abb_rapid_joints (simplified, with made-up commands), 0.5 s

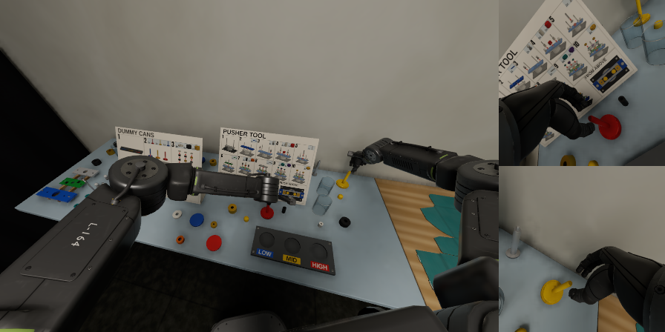R joints 88 62 -118 59 77 -33 45, 589 -566 124, 0 1 -100, 85 -52 0, 30, tips 13 18 105, 20 60 105, 5 61 105, -8 34 56, -18 33 50. L joints 84 -3 -111 85 45 -60 86, 492 -154 117, 0 1 -100, -93 37 0, 30, tips 13 -18 104, 20 -60 105, 5 -60 105, -8 -34 56, -18 -33 50. Torso joints 836. Base. Head -9 44. Camera 136 -16 660, 70 -11 -70, -16 -99 0
T_ROB_R: MoveAbsJ [87.7,62.1,-118.3,59.5,77.1,-32.6,45.5], v10, fine, tool0;
T_ROB_R: g_MoveTo 29.7;
T_ROB_R: Set_thumb [12.7,18.2,104.7];
T_ROB_R: Set_index [19.6,60.2,105.3];
T_ROB_R: Set_middle [5.1,60.8,105.4];
T_ROB_R: Set_ring [-8.5,33.6,55.6];
T_ROB_R: Set_little [-18.2,32.8,50.5];
T_ROB_L: MoveAbsJ [83.8,-3.2,-111.2,84.5,45.3,-60.1,85.8], v10, fine, tool0;
T_ROB_L: g_MoveTo 29.9;
T_ROB_L: Set_thumb [12.8,-17.9,104.2];
T_ROB_L: Set_index [19.6,-60.4,105.4];
T_ROB_L: Set_middle [5.2,-60.4,105.3];
T_ROB_L: Set_ring [-8.3,-33.9,55.7];
T_ROB_L: Set_little [-18.1,-32.8,50.5];
Set_torso [836.1];
Set_base [0.0,0.0,0.0];
Set_head [-9.2,44.3];

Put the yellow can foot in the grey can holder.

T_ROB_R: MoveAbsJ [86.3,61.3,-118.2,58.1,77.2,-31.3,45.8], v20, fine, tool0;
T_ROB_R: Set_thumb [12.9,18.0,104.7];
T_ROB_R: Set_index [19.6,60.6,105.9];
T_ROB_R: Set_middle [5.1,60.5,105.6];
T_ROB_R: Set_ring [-8.5,33.6,54.8];
T_ROB_R: Set_little [-18.0,32.8,50.6];
T_ROB_L: MoveAbsJ [83.8,-3.2,-111.1,84.5,45.2,-60.1,85.8], v10, fine, tool0;
T_ROB_L: g_MoveTo 30.2;
T_ROB_L: Set_thumb [12.8,-17.4,104.5];
T_ROB_L: Set_middle [5.2,-60.5,105.3];
T_ROB_L: Set_ring [-7.7,-33.9,55.3];
T_ROB_L: Set_little [-17.8,-32.8,50.9];
